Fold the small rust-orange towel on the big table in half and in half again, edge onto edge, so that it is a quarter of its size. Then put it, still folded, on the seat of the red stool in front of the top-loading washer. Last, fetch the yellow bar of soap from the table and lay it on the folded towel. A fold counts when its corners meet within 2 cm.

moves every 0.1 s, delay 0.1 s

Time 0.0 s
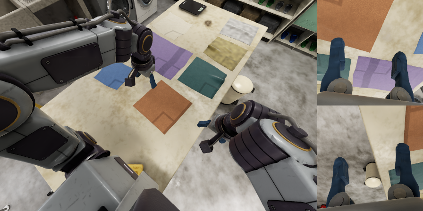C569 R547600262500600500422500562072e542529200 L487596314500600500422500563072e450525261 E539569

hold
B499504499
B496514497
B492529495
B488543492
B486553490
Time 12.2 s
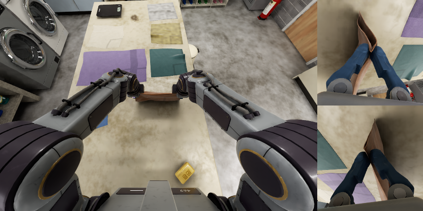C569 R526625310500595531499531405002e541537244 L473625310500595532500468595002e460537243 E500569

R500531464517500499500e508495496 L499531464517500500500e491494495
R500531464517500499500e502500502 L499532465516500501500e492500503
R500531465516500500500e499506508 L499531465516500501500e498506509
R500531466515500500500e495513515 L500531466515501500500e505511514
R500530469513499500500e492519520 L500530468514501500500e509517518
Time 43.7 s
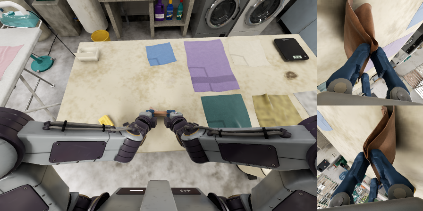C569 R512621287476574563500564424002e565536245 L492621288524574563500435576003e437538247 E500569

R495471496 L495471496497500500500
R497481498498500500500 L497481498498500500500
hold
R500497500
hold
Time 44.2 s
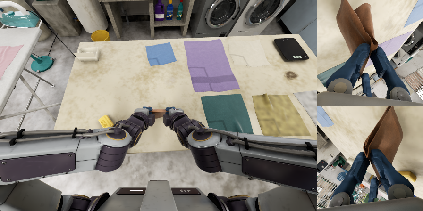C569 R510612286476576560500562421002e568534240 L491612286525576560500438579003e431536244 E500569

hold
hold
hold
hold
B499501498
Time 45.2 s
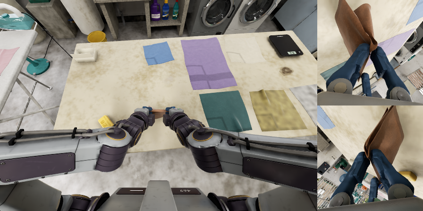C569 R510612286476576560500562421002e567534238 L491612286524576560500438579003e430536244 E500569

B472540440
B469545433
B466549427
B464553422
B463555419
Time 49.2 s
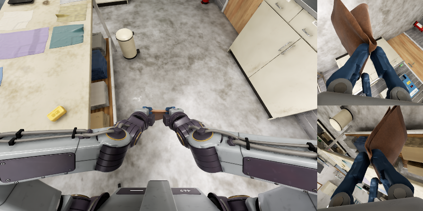C569 R510612286476576560500562421002e568533240 L491612286524576560500438579003e431536244 E500569

B496496493
B492490485
B485483473
B478477462
B473472452
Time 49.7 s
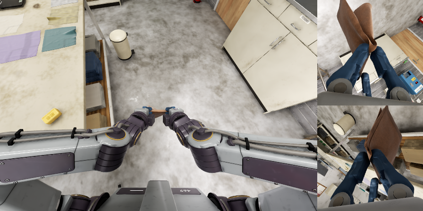C569 R510612286476576560500562421002e568534240 L491612286525576560500438579003e431536244 E500569

B467467443
B463462436
B459458429
B456456424
B453454420
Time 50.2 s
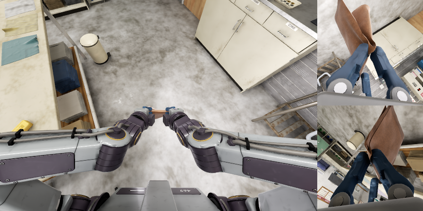C569 R510612286476576560500562421002e572534236 L491612286525576560500438579003e434536243 E500569

B451453417
B451452416
B451453417
B453454420
B455456423
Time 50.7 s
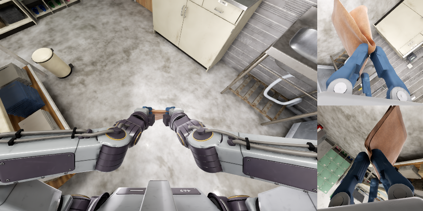C569 R510612286476576560500562421002e572534236 L491612286524576560500438579003e434536243 E500569

B459458428
B462462434
B467466442
B472471450
B478476460
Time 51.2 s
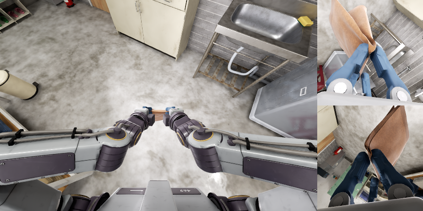C569 R511612286476576560500562421002e568534240 L491612286524576560500438579003e431536244 E500569

B484483470
B490489481
B496495491
B500495494
B502489487
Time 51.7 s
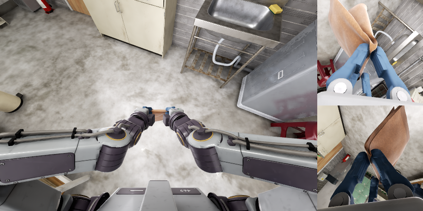C569 R510612286476576560500562421002e568533240 L491612286524576560500438579003e431536244 E500569

B503479475
B503469463
B504461453
B504454444
B505448436
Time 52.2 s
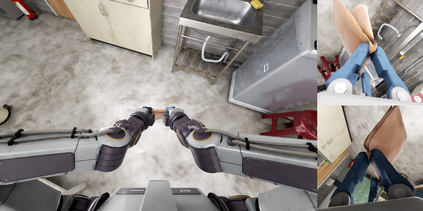C569 R510612286476576560500562421002e572534239 L491612286525576560500438579003e434536246 E500569

B505442429
B505438424
B505435420
B505433417
B505432416
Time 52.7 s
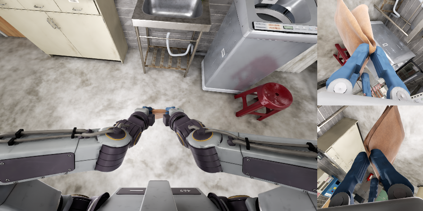C569 R510612286476576560500562421002e568534240 L491612286524576560500438579003e431536244 E500569

B505432417
B505434420
B505437423
B504441428
B504446434
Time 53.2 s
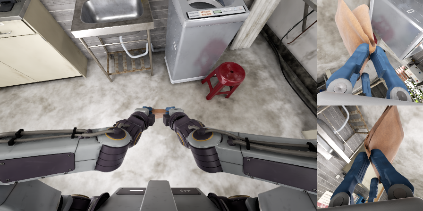C569 R510612286476576560500562421002e572534238 L491612286524576560500438579003e435536246 E500569

B504453442
B504460450
B504468460
B503476470
B502485481
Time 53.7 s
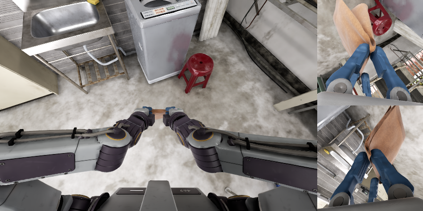C569 R511612286476576560500562421002e568534240 L491612286525576560500438579003e430536244 E500569

hold
hold
R498500500
hold
hold
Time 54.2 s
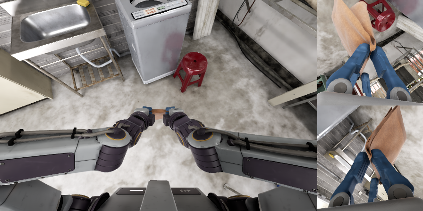C569 R510612286476576560500562421002e568534240 L490612286524576560500438579003e431536244 E500569

hold
hold
hold
hold
B502498501
B505494501
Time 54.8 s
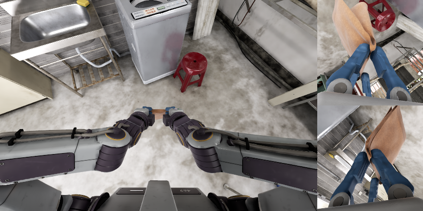C569 R510612286476576560500562421002e568533240 L491612286525576560500438579003e431536244 E500569

B510489502
B514484502
B518479503
B521475504
B525471505
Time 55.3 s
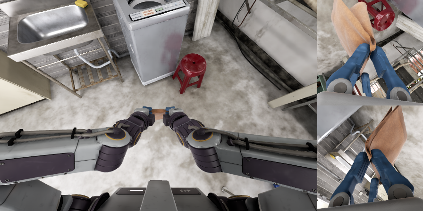C569 R510612286476576560500562421002e568533240 L491612286525576560500438579003e431536244 E500569

B528467506
B531464506
B534460507
B537457507
B540454508
